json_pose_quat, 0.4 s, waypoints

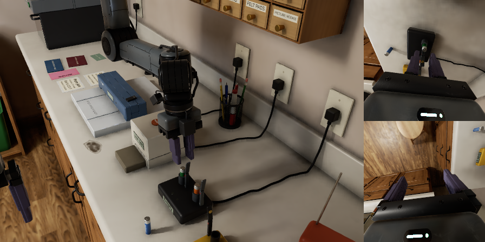R 620 -166 274, 0 0 -100, 0 100 0, 94. L 471 239 125, 15 0 -99, 0 100 0, 26. Base. Camera 1017 -76 646, -72 41 -55, 50 87 0
{"right": {"position": [0.620, -0.166, 0.274], "rotation": [0.000, 0.000, 1.000, 0.000], "gripper": 0.094}, "left": {"position": [0.471, 0.239, 0.125], "rotation": [0.077, -0.002, 0.997, 0.000], "gripper": 0.026}, "base": [0.000, 0.000, 0.000]}

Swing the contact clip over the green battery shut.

{"left": {"position": [0.506, 0.239, 0.145], "gripper": 0.000}}
